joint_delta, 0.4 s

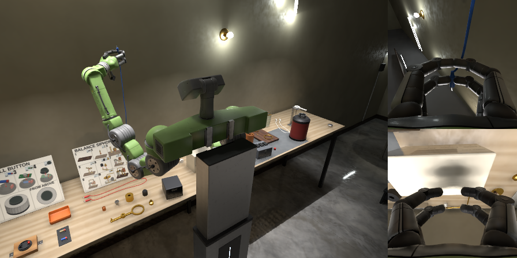R joints 16 -13 81 59 125 146 17, 530 -309 215, 26 0 -97, 0 100 0, 30, tips 18 -23 130, 18 22 130, -18 22 130, -18 -22 130. L joints 22 58 68 32 104 -82 -89, 613 163 871, 61 -75 26, 77 63 0, 0, tips 19 6 129, 18 -3 130, -18 -10 129, -18 10 129. Torso joints 734. Base. Camera -718 546 1085, 75 -48 -45, -54 -84 -1

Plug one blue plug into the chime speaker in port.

R500500500500500500500499t500500499i500500500m500500500r500500500 L500500500500500500500501t500488491i500519486m500517489r500482488 B500500500
